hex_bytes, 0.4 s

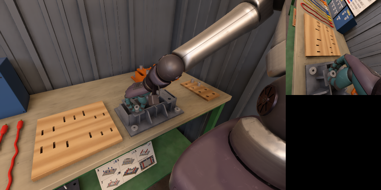R -26 353 422, 3 97 22, -97 -2 25, 14, tips 15 28 124, 24 56 125, 6 57 125, -10 43 56, -22 42 51. Base. Camera 434, 0 56 83, 100 -1 0

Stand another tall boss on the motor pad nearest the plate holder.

7FC7FC81681098E806FFF800800800800800800800800800800800800800800800800800800
